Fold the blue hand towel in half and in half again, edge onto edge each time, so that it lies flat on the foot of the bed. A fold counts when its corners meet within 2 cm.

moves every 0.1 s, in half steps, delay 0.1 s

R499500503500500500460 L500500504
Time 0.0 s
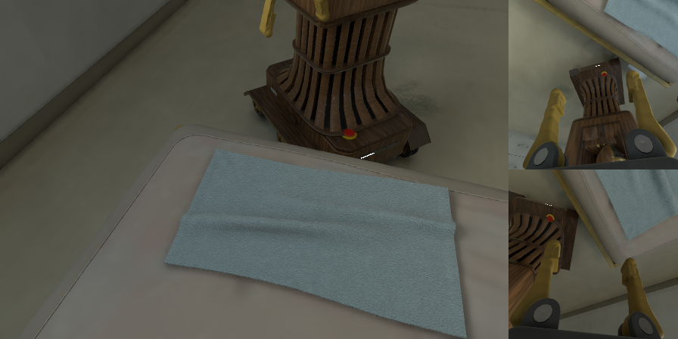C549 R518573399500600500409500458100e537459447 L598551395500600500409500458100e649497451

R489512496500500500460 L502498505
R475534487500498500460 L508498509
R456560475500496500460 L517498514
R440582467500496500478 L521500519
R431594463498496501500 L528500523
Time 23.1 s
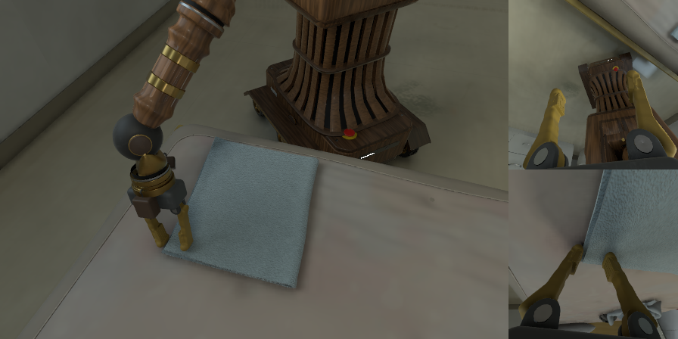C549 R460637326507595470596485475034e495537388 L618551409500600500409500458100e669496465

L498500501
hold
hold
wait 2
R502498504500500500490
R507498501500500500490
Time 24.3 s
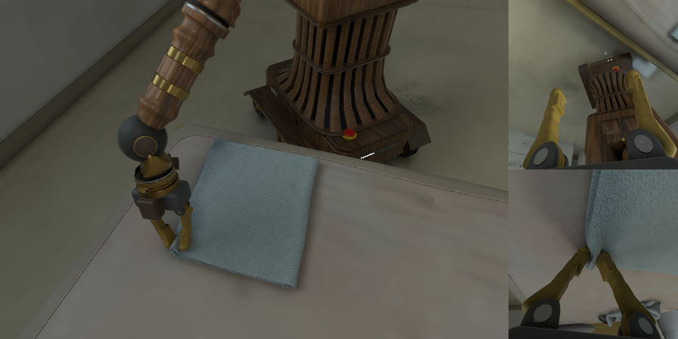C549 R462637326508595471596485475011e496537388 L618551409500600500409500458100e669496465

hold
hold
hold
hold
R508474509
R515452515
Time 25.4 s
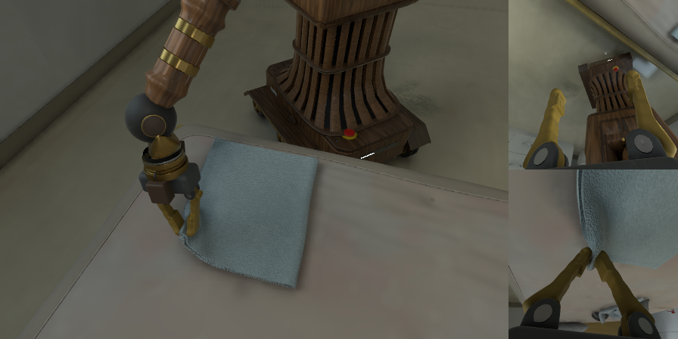C549 R468627329508596473597487481007e502524387 L618551409500600500409500458100e669496465

hold
hold
hold
R508494509506486504500
R517490519512472508500
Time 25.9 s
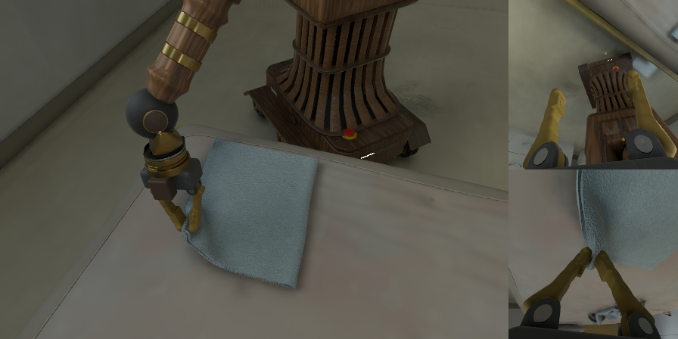C549 R468627329508596475598487483007e502524387 L617551409500600500409500458100e669496465

R527488525516460511500
R528488529516456512500
R531490530518454512500
R531492530518454512500
R531492530519454513500
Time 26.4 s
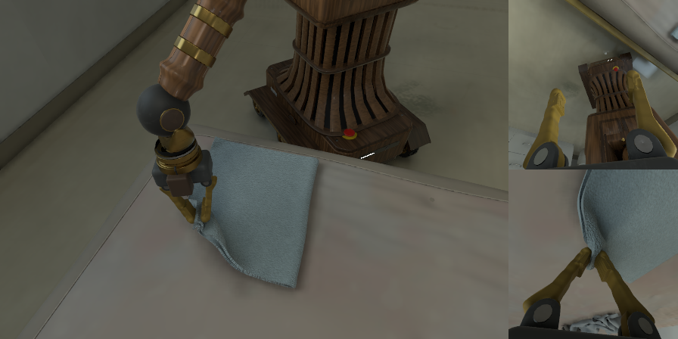C549 R474625334506599488599495510007e509523387 L618551409500600500409500458100e669496465

R531494530519454513500
R531494530516454512500e549524498
R532496532515452509500
R537498534509452505500
R539500533505450502500
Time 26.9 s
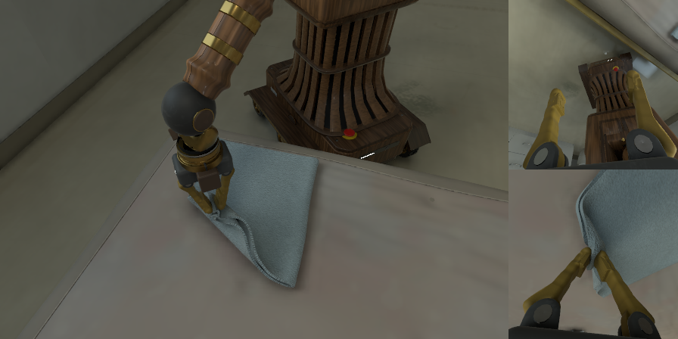C549 R481625340500600500590500544006e517522387 L618551409500600500409500458100e669496465

R541504534503450501500
R543506533500448500500
R542506536500448500500
R542506536500450500500 L499498503
R541506534500450500500
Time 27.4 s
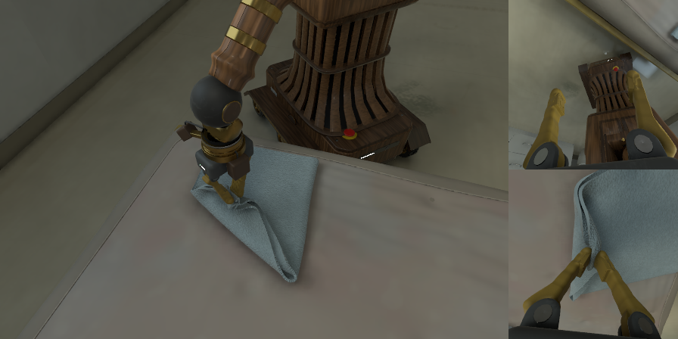C549 R489626346500600500570500572006e521516389 L618551409500600500409500458100e669496465

R541508534500450500500
R541508534499448498500
R541508534500448500500
R541506534500448500500
R542508536502450499500e525506502
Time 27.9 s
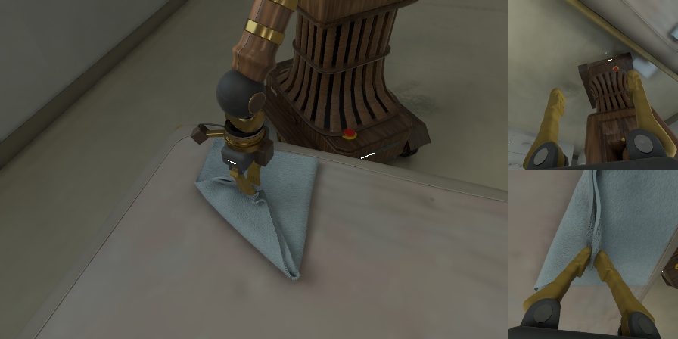C549 R497628352500600500544500590006e523511390 L618551409500600500409500458100e669496465

R542508536502450499500
R540508537500450500500
R538508538499448498500
R536506541499448498500
R532504554499450498495
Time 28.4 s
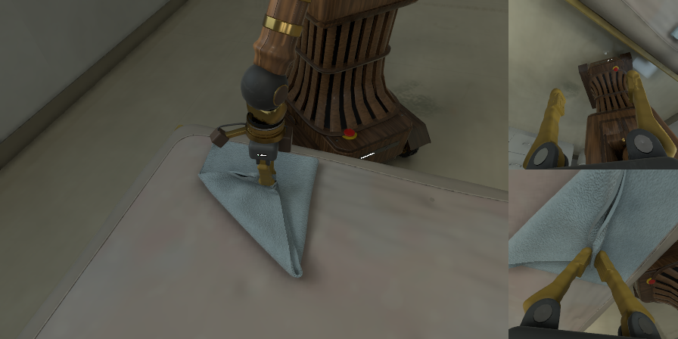C549 R505630360500600500507500600006e523508391 L618551409500600500409500458100e669496465

R530502568500450500500
R519500577500450500500
R506498578500450500500
R491498569500448500500
R478498560502448499500
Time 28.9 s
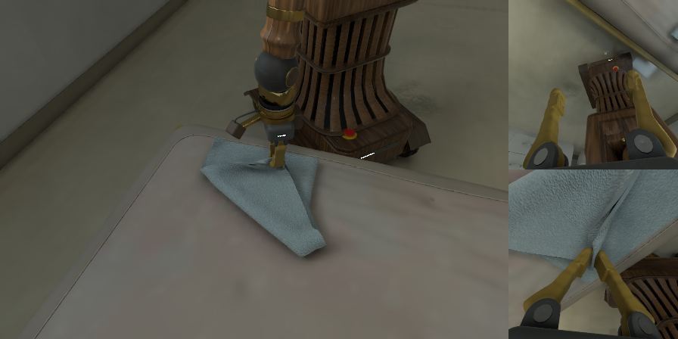C549 R508630372500600500477500597004e515502393 L618551409500600500409500458100e669496465

R466498552502448499500
R459498546502448499500
R456498543500450500500
R452500541500450500500
R451500537500450500500
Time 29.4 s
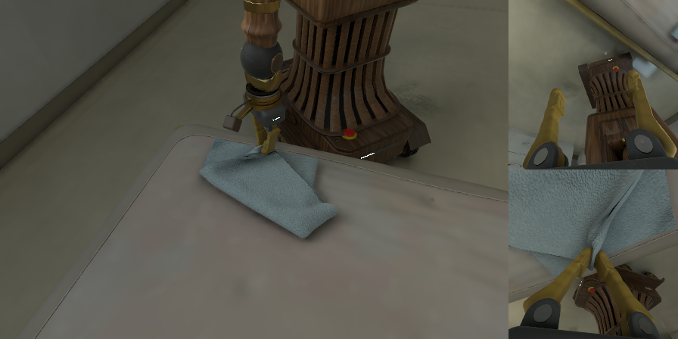C549 R501630381500600500445500583004e502500394 L618551409500600500409500458100e669496465

R446500532500448500500
R445498529498448501500
R443498525498448501500
R442498523499450503500
R445498520501454502500
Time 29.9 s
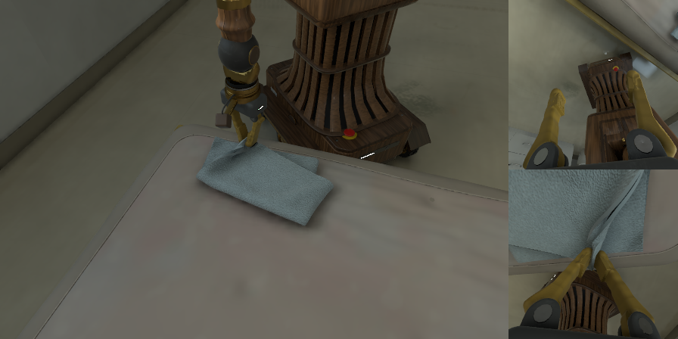C549 R490631387500600500417500556004e490500396 L618551409500600500409500458100e669496465

R460498513501466502500
hold
hold
hold
hold
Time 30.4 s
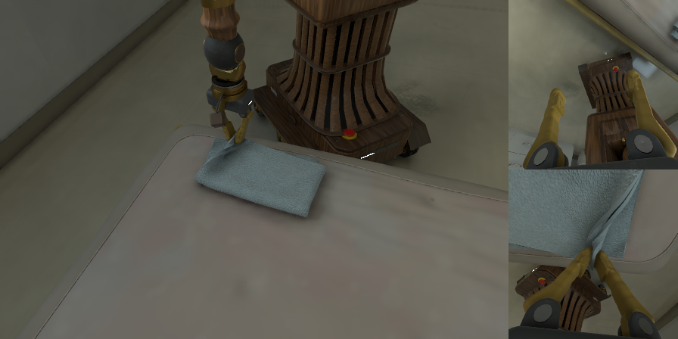C549 R486630388500600500412500547004e487500397 L618551409500600500409500458100e669496465

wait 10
R482504504500486500500
R467508504500472500500
R453512503500462500500
R452510501500462500500
R465506500498472501500
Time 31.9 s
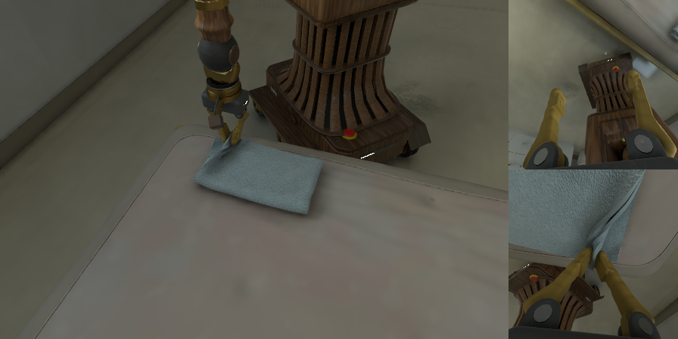C549 R482632388500600501406500534004e482502398 L618551409500600500409500458100e669496465

R478502501
hold
hold
hold
hold
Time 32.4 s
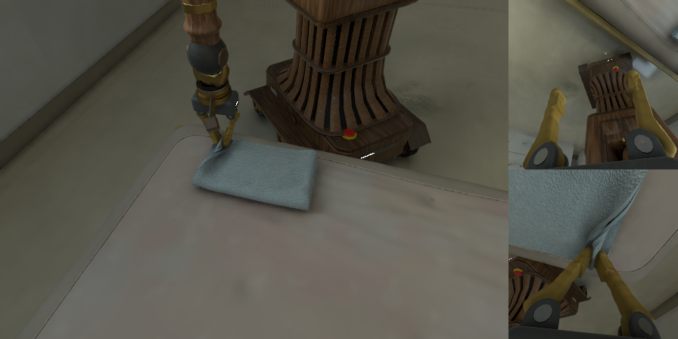C549 R478633388500600500403500525004e480502399 L618551409500600500409500458100e669496465

hold
R498498501500500500531
hold
hold
hold
hold
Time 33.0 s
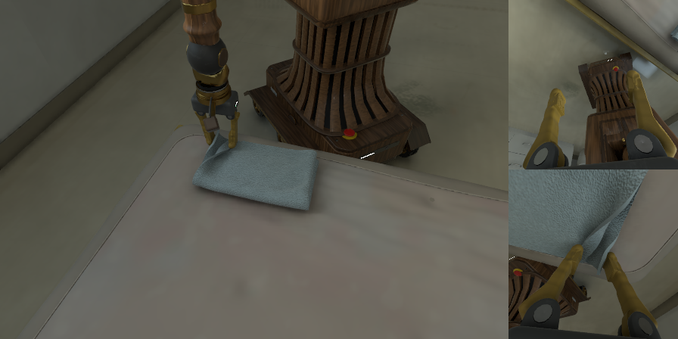C549 R478633388500600500403500525035e480502399 L618551409500600500409500458100e669496465

hold
R491502504
R477508508
R459512511
R446510515
R439500516
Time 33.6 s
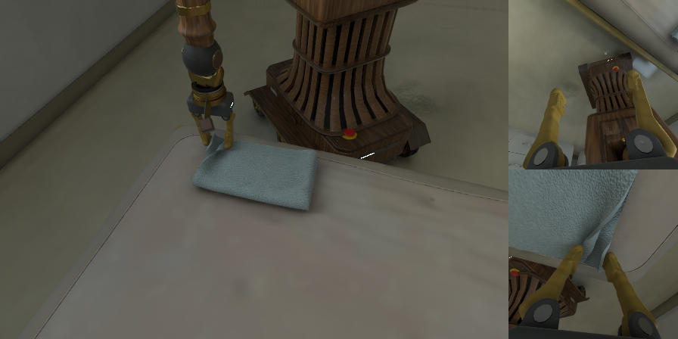C549 R473634389500600500403500525035e476504400 L618551409500600500409500458100e669496465

R440488518500500500500
R452484515
R469488509
hold
hold
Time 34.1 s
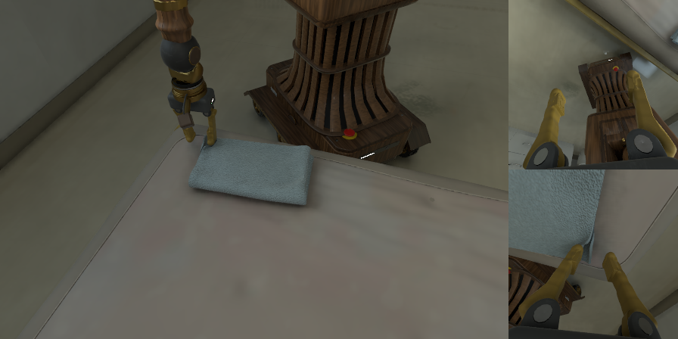C549 R465633391500600500403500525035e470503404 L618551409500600500409500458100e669496465

hold
hold
R504480500
R512466497
R528470494
R540488491
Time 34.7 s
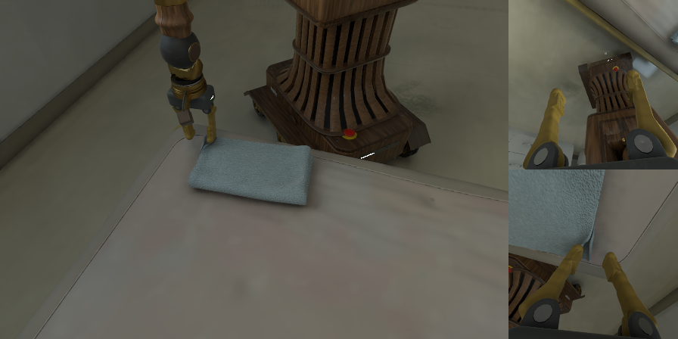C549 R467629391500600500403500525035e472499405 L618551409500600500409500458100e669496465

R536512493
R526528495
R511526500
hold
R501506502
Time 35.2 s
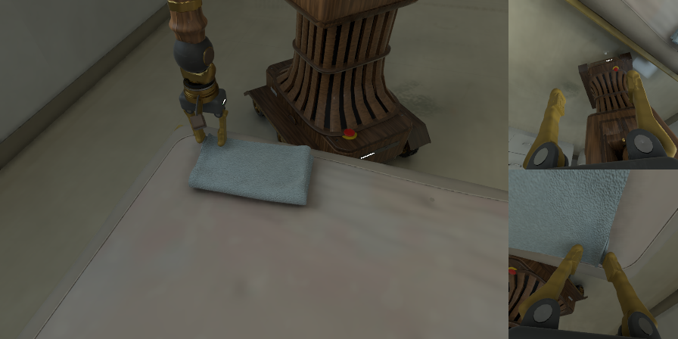C549 R472633389500600500403500525035e475503401 L618551409500600500409500458100e669496465

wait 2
R498498501
R496498502
R486498508
R472500517
R461502521
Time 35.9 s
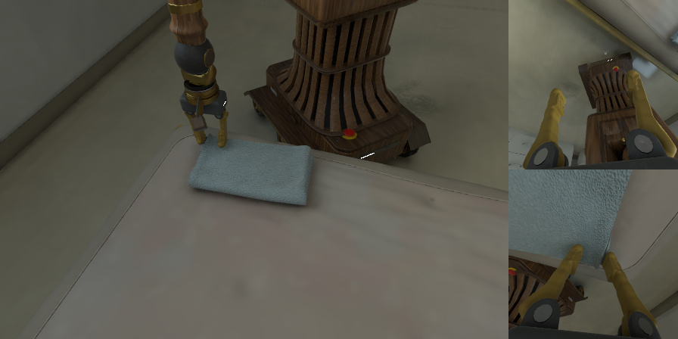C549 R471633390500600500403500525035e474503402 L618551409500600500409500458100e669496465

R460502522
R464502518
R473502512
R480506509
R487508506
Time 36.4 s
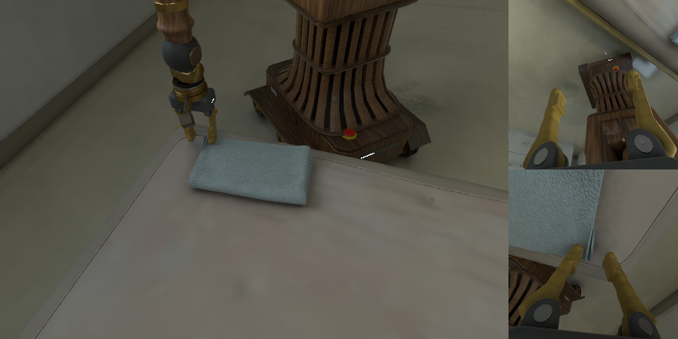C549 R465634393500600500403500525035e468504405 L618551409500600500409500458100e669496465

R493510503
R496508502
hold
R497500503
R497484503
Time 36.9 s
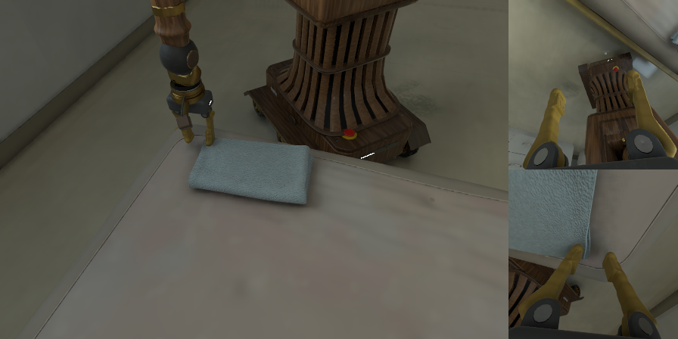C549 R464636393500600500403500525035e468505405 L618551409500600500409500458100e669496465

R499466503
R502448499
R507442495
R507454495
hold
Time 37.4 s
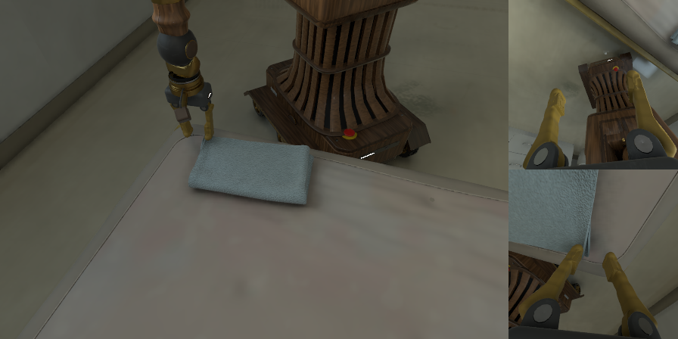C549 R465629393500600500403500525035e470498407 L618551409500600500409500458100e669496465

hold
hold
hold
R528496505500502500540
R560498507500504500540
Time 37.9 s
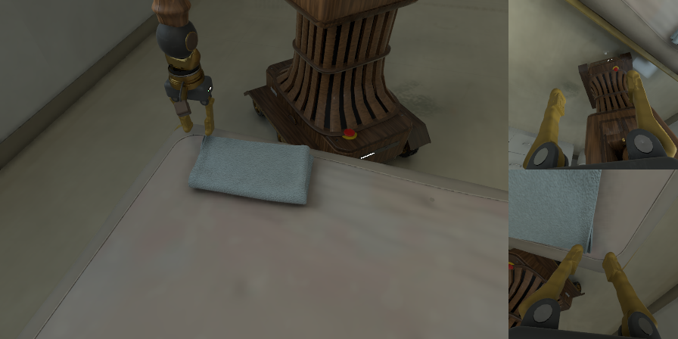C549 R467627393500600500403500526041e471497407 L617551409500600500409500458100e669496465

R595498508500504500540
R614498511500506500540
R626498512500506500532
R628498513500506500500
R630502513499506498500
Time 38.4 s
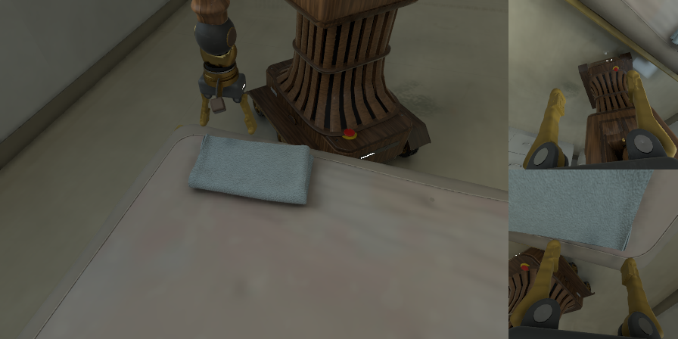C549 R487626394499600500404499529100e487495400 L618551409500600500409500458100e669496465

R626508512499506498500
R608532507
R587554503
R558564498501502497500
R539560494
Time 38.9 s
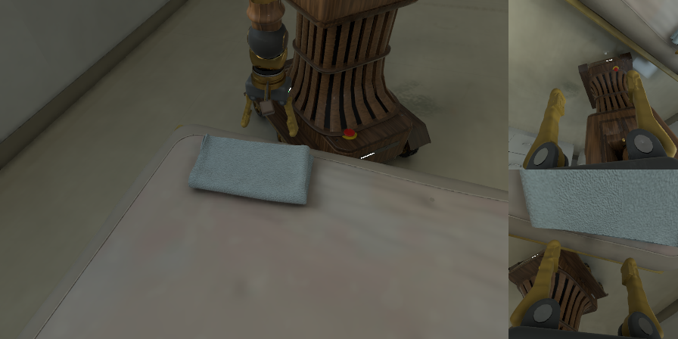C549 R509634395499600500405499532100e503502393 L618551409500600500409500458100e669496465

R520538485
R507520477
R502506471
R499500468
R496500467
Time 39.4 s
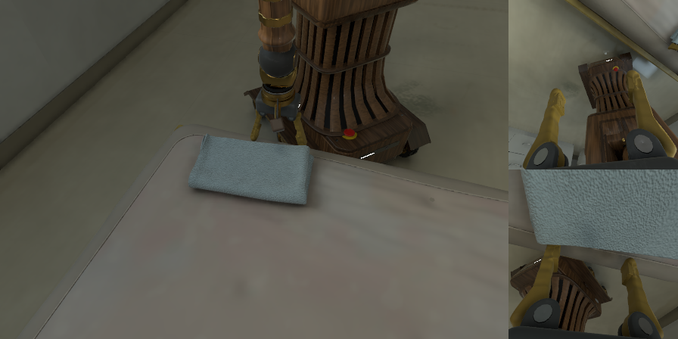C549 R510638390500600500405500532100e506507391 L618551409500600500409500458100e669496465

R492498466
R488498468
R488498473
R491498480
hold
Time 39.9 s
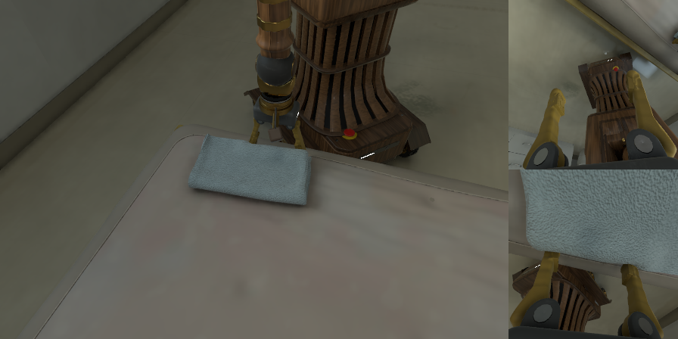C549 R509638384500600501405500532100e506507391 L618551409500600500409500458100e669496465

hold
hold
hold
R502482510498500501490
R505464515498500501490
R506434508498500501490
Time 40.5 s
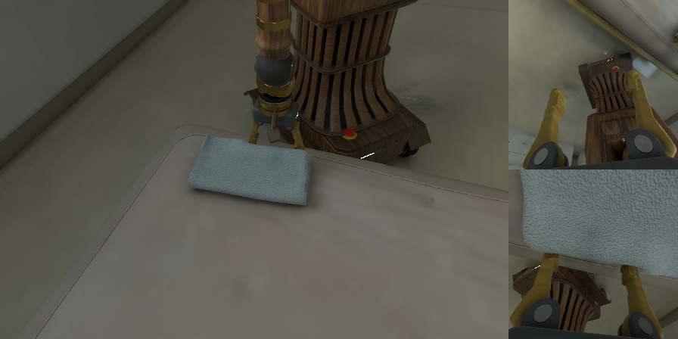C549 R509636385500600500405500532090e506505391 L618551409500600500409500458100e669496465

R503416492500500500490
R500424456500500500490
R494446422502500499490
R491470395501500502490
R490484382500500500479
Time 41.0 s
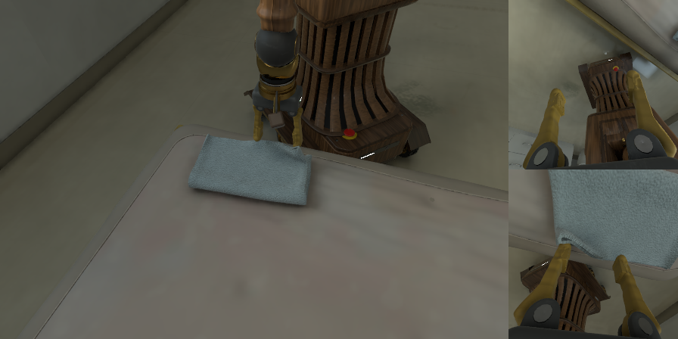C549 R509624373500600500405500532066e510495396 L618551409500600500409500458100e669496465

R490496384
R489510391500500500500
R491528419
R492540447
R493536475
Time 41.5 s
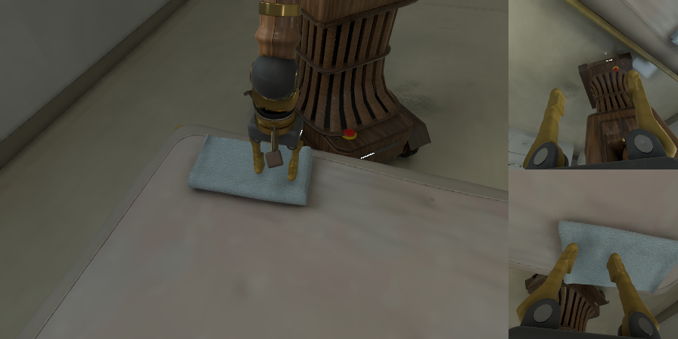C549 R507627356500600501405500532050e513504392 L618551409500600500409500458100e669496465

hold
hold
hold
hold
hold
R499508503
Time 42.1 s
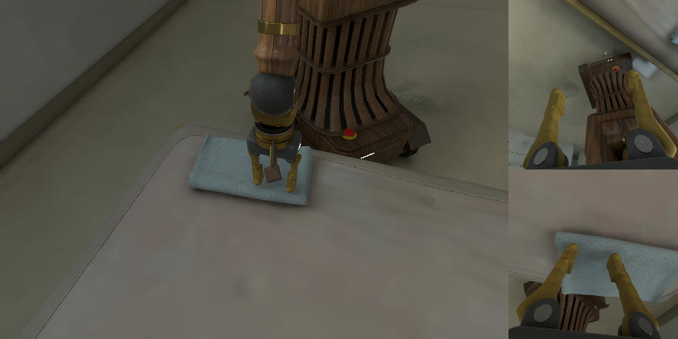C549 R507630355500600500405500532050e512507391 L618551409500600500409500458100e669496465

R499518503
R499524503
R499522503
R498512496
R497506488
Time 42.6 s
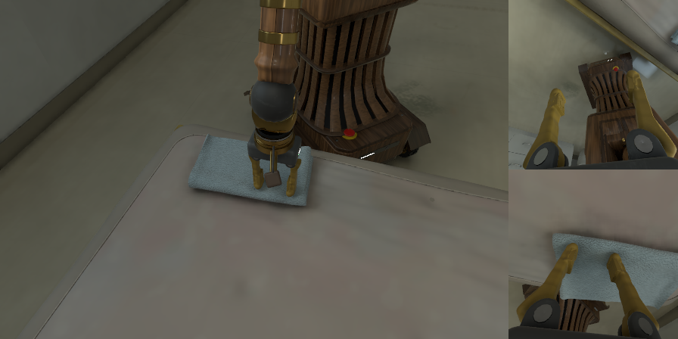C549 R507634354500600500405500532050e512510390 L618551409500600500409500458100e669496465

R498502481
R498500477
hold
R500498489
hold
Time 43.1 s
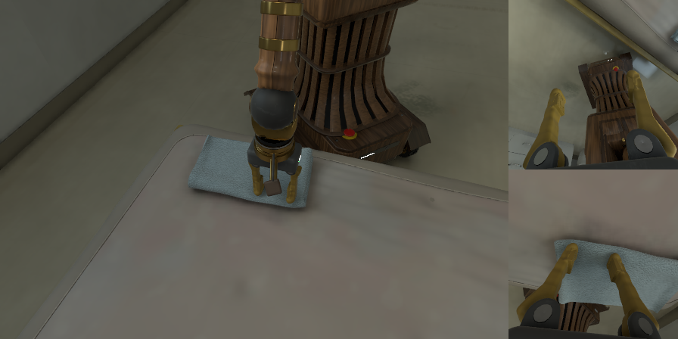C549 R507634351500600501405500532050e512512389 L618551409500600500409500458100e669496465

hold
hold
R498504501
R498510501
R498510501
R497508499
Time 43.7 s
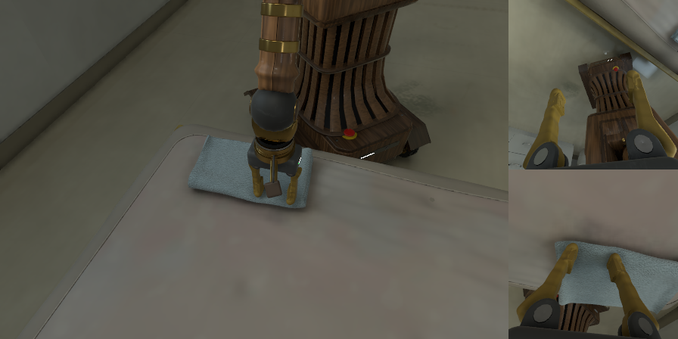C549 R507635351500600501405500532050e512513389 L618551409500600500409500458100e669496465

R494504492498502501500
R492502482498504501500
R488502473498508501500
R486502469500508500500
R487502471500508500500
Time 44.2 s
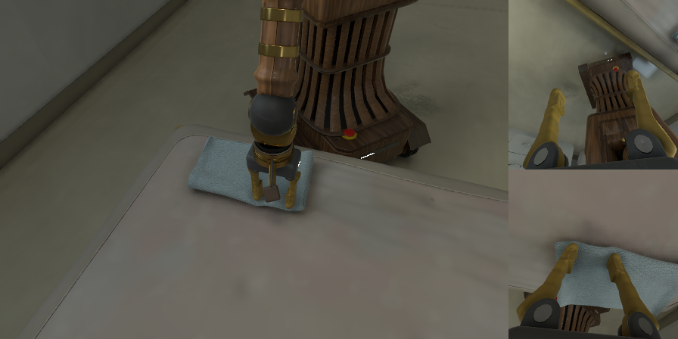C549 R506636348500600500406500534050e512515388 L618551409500600500409500458100e669496465

R487502475499508498500
hold
R494502492
R497502497498502501500
hold
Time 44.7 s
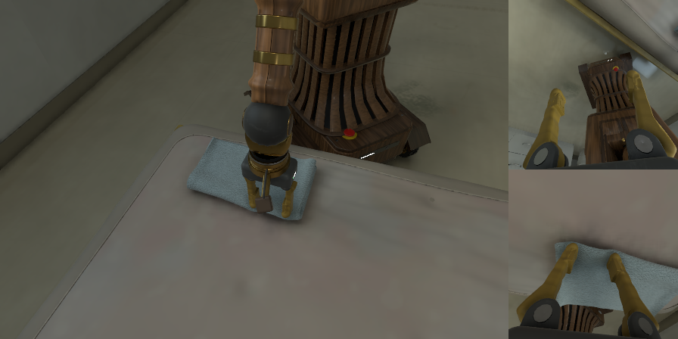C549 R504636344501600501407500538050e512517388 L618551409500600500409500458100e669496465

hold
hold
R497468499498500501530e518498501
R497434503e519466509
R495400519
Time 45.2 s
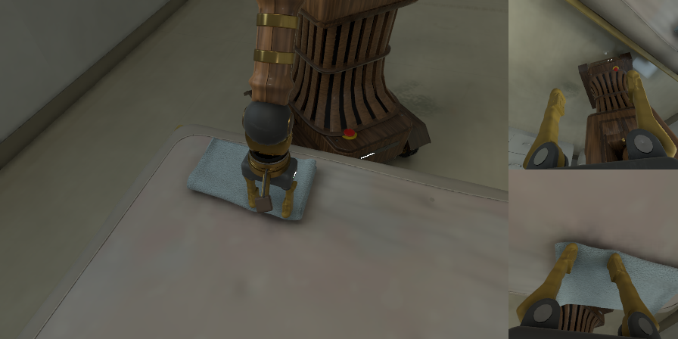C549 R504631344500600500407500538075e513514388 L618551409500600500409500458100e669496465

R496382545
R493384578
R490394603
R489404619
R488410626
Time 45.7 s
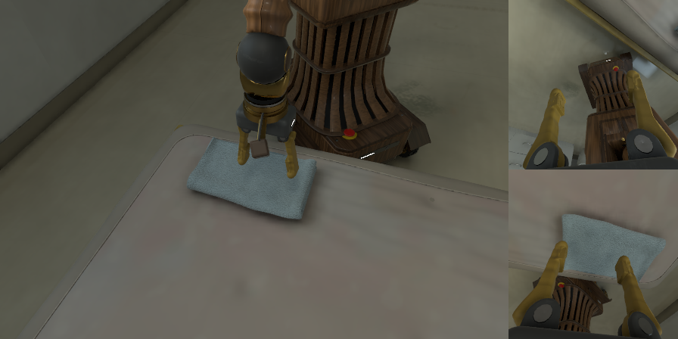C549 R503610360500600499407500538080e512491398 L618551409500600500409500458100e669496465

R488414626
R488418621
R490430607
R493442588
R493462560
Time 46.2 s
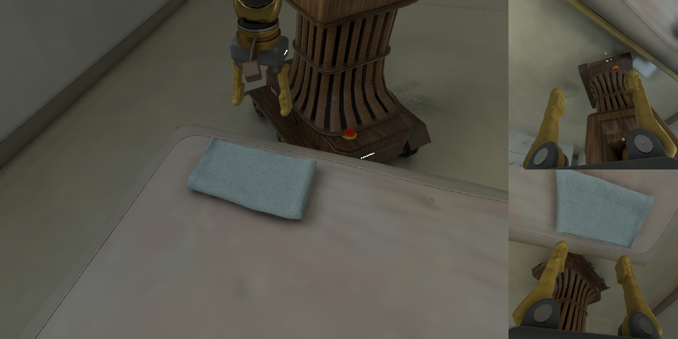C549 R502596379500600499407500538080e509472414 L618551409500600500409500458100e669496465

hold
hold
hold
R499498503
hold
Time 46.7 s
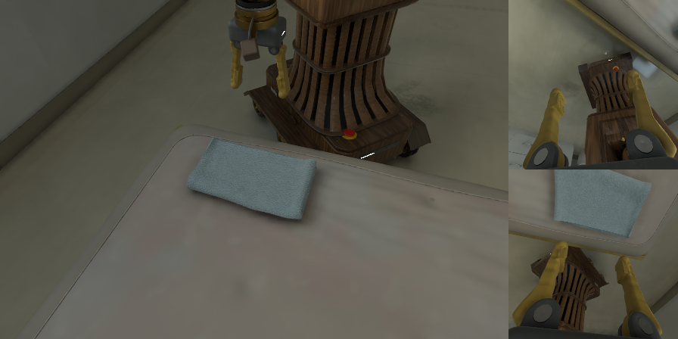C549 R501594383500600500407500538080e509470417 L618551409500600500409500458100e669496465

hold
hold
hold
hold
hold
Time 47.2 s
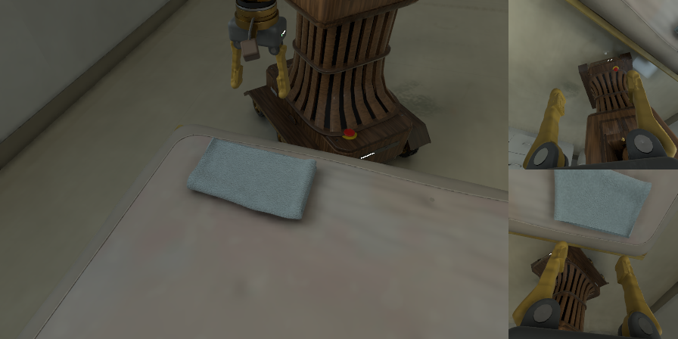C549 R501594383500600500407500538080e509470417 L618551409500600500409500458100e669496465

done
